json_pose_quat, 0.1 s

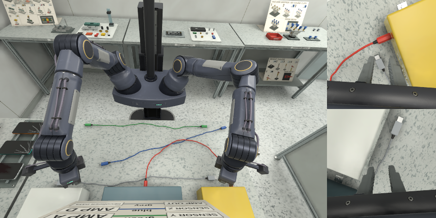R 626 -242 886, 8 -11 -99, -88 -48 -2, 27. L 616 322 882, 8 12 -99, 89 -45 2, 27. Base. Camera 778 56 1490, -63 4 -77, 0 100 5
{"right": {"position": [0.626, -0.242, 0.886], "rotation": [0.026, 0.858, -0.509, 0.062], "gripper": 0.027}, "left": {"position": [0.616, 0.322, 0.882], "rotation": [0.030, -0.849, -0.524, -0.066], "gripper": 0.027}, "base": [0.000, 0.000, 0.000]}

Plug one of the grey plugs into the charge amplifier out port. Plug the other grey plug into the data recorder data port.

{"right": {"position": [0.627, -0.298, 0.880], "rotation": [0.025, 0.793, -0.606, 0.053]}, "left": {"position": [0.611, 0.304, 0.874], "rotation": [0.034, -0.782, -0.620, -0.058]}}
